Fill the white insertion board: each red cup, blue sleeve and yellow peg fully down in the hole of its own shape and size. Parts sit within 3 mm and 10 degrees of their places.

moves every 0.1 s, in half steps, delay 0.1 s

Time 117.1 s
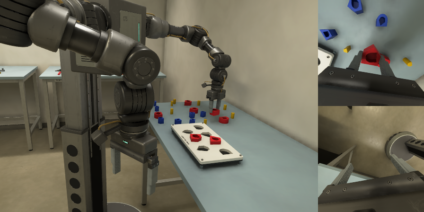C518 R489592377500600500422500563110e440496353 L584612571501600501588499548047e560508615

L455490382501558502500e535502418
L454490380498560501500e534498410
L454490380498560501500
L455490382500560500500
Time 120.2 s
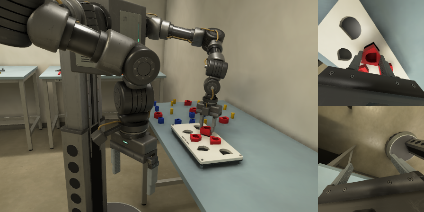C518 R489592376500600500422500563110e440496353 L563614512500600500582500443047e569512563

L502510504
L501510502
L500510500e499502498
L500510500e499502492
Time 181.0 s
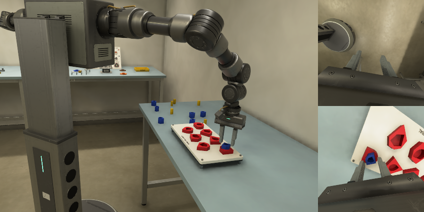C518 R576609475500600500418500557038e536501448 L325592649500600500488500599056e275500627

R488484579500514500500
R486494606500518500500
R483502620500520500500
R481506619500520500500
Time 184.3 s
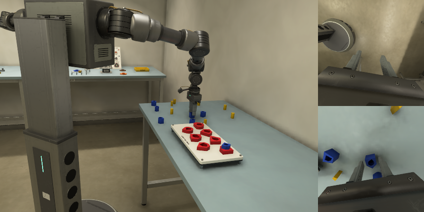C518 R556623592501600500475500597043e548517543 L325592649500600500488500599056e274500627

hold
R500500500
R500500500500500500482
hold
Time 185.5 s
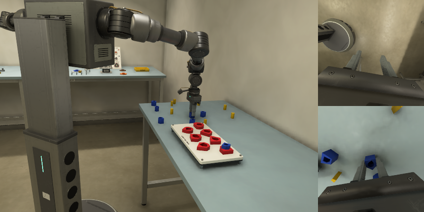C518 R556623592501600500475500597029e548517543 L325592649500600500488500599056e274500627

R500444474500508500500
R499434451501514502500
R496442419501522502500e532458415
R494462394498530501500
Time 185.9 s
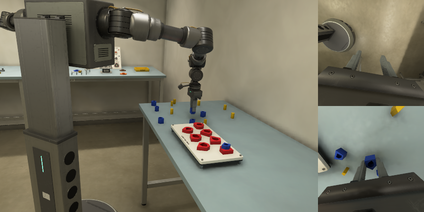C518 R556612585501600501482500598029e554508530 L325593649500600500488500599056e274500627

R493478379498534501500
R494486377501536502500
R495488374501536502500
R494488377498534501500
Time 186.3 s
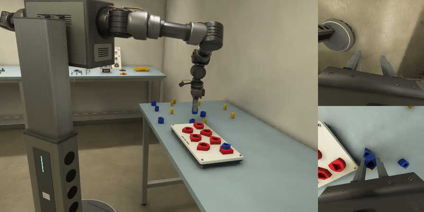C518 R555607563501600500503500600029e557506512 L325592649500600500488500599056e275500627

R493488379498534501500
R492488378500536500500
R494488377500536500500
R493488375498534501500
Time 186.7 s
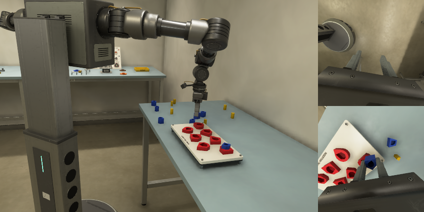C518 R554604534501600500532500595029e553502479 L325592649500600500488500599056e274500627

R494488377498534501500
R494488377500534500500e446486386 Le502500499
R495488379500534500500e434486389
R492490382500534500500e431484399
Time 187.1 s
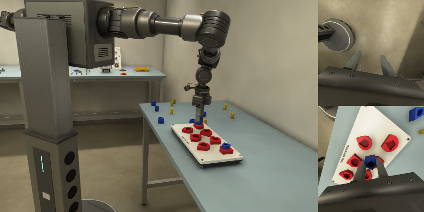C518 R553602512500600500552500586029e546499461 L325592649500600500488500599056e274500627

R492494388500532500500e432484411
R494500398500530500500
R496514419500524500500
R499526440500516500500
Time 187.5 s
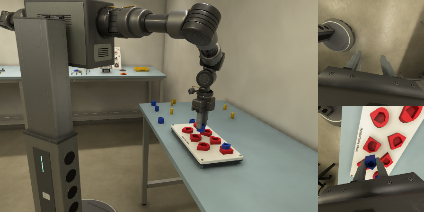C518 R551601486500600500572500569029e530496440 L325592649500600500488500599056e275500627

R499530466498508501500
R501524487498504501500
R501514497
hold
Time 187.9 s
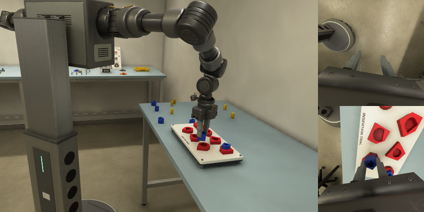C518 R551607480500600499576501565029e529496440 L325592649500600500488500599056e275500627

hold
hold
R500500500
hold
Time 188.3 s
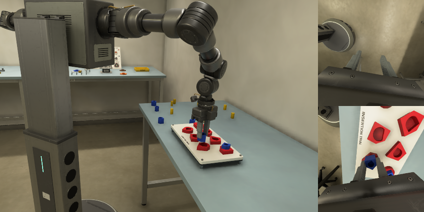C518 R551607480500600499576501565029e529496440 L325592649500600500488500599056e275500627

hold
hold
hold
R501502497
R503504497
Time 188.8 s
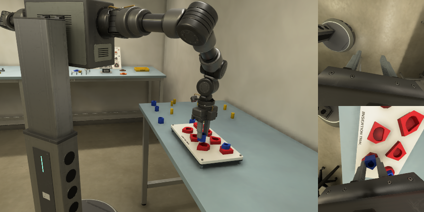C518 R551607479500600499576501565029e529496440 L325592649500600500488500599056e275500627

R505506496
R506506493
R507506491
R505506491e495506493
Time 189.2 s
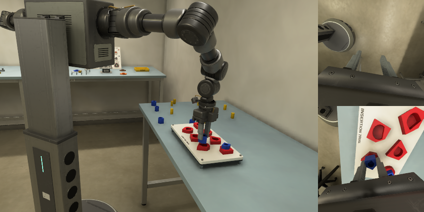C518 R552609478500600499576501565029e529497440 L325592649500600500488500599056e275500627

R504508494
R505510496
R504510498
R500510500
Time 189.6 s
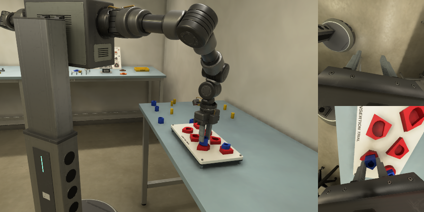C518 R553611477500600499576501565029e530498440 L325592649500600500488500599056e275500627

R500510500
R500510500
R500512500
R500512500
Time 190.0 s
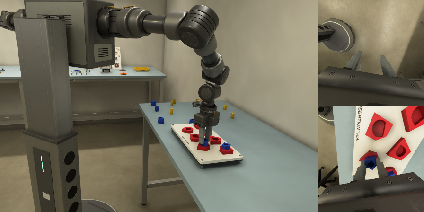C518 R553613477500600499576501565029e531499442 L325592649500600500488500599056e275500627

R500510500
R500508500
R500504500502500499500
hold
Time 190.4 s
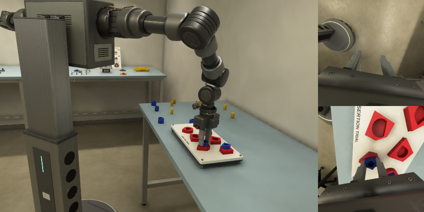C518 R553615477500600500576500565029e531499442 L325592649500600500488500599056e275500627

hold
hold
R500502500500500500510
hold
hold
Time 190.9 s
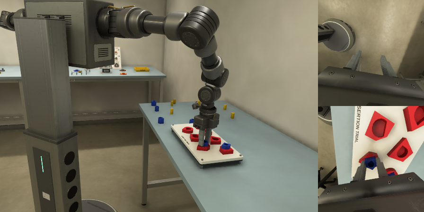C518 R553615477500600500576500565029e531499442 L325592649500600500488500599056e275500627

hold
R500498500
R500486500
R499472503
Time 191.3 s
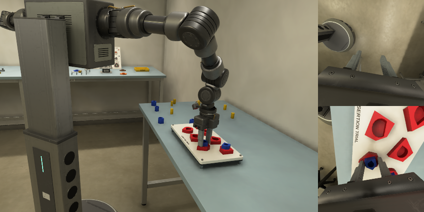C518 R553614477500600500576500565039e531499442 L325592649500600500488500599056e275500627

R502464514
R505466533500498500516
R513478568e531506533
R520490598501498502500e554514562
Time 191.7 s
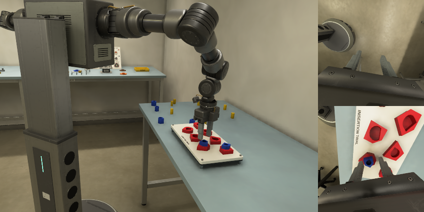C518 R554608482500600500576500566052e530497441 L325592649500600500488500599056e275500627

R523500616499496503500e567516582
R524504618e568514595
R522506619500498500500e561514598
R522506619500496500500
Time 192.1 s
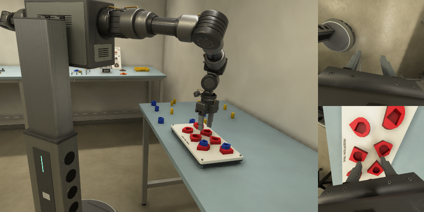C518 R559608509499600500574501567055e546501462 L325592649499600500488500599056e275500627

R521506617500496500500
R521506617500496500500
R522506619
R523506616502496499500e527506615
